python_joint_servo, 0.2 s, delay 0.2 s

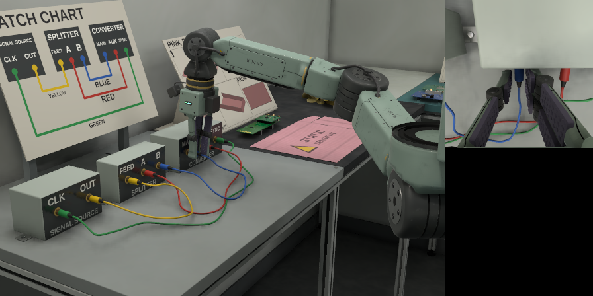R joints 70 102 -82 70 -82 98 14, 750 -343 57, 7 -2 -100, -21 -98 0, 18. Torso joints 570. Camera 233 886 489, 33 -89 -31, -94 -35 0
arm.servo_j([1.218, 1.788, -1.422, 1.221, -1.434, 1.708, 0.245])
arm.gripper.move(0.018)
torso.move(0.570)

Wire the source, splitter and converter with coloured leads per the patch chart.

arm.gripper.move(0.040)
